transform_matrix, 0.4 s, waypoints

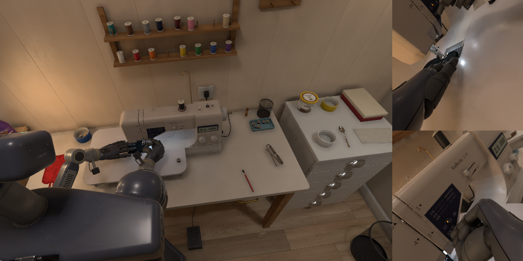R 493 -168 913, 90 36 -24, 37 -93 -1, 0, tips 21 44 80, 17 48 124, 6 43 74, -10 40 66, -22 38 60. L 478 14 796, 14 -12 -98, -53 83 -17, 29, tips 56 -104 74, 27 -144 97, 4 -153 102, -18 -145 98, -40 -123 85. Base. Camera -173 -343 1749, 64 -5 -77, -12 -99 -4
right matrix: 0.223 0.369 0.902 0.493 0.083 -0.929 0.360 -0.168 0.971 -0.006 -0.238 0.913; gripper: 0.000; thumb: 0.021 0.044 0.080; index: 0.017 0.048 0.124; middle: 0.006 0.043 0.074; ring: -0.010 0.040 0.066; little: -0.022 0.038 0.060
left matrix: -0.834 -0.535 0.137 0.478 -0.550 0.827 -0.116 0.014 -0.052 -0.173 -0.984 0.796; gripper: 0.029; thumb: 0.056 -0.104 0.074; index: 0.027 -0.144 0.097; middle: 0.004 -0.153 0.102; ring: -0.018 -0.145 0.098; little: -0.040 -0.123 0.085
base: 0.000 0.000 0.000

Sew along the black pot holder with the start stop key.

right matrix: 0.224 0.369 0.902 0.494 0.083 -0.929 0.360 -0.168 0.971 -0.006 -0.239 0.912; thumb: 0.022 0.044 0.080; index: 0.017 0.049 0.125; ring: -0.010 0.040 0.067; little: -0.022 0.039 0.059
left matrix: -0.833 -0.538 0.132 0.480 -0.551 0.828 -0.107 0.014 -0.052 -0.162 -0.985 0.794; gripper: 0.027; index: 0.026 -0.142 0.099; middle: 0.004 -0.151 0.104; little: -0.040 -0.122 0.085
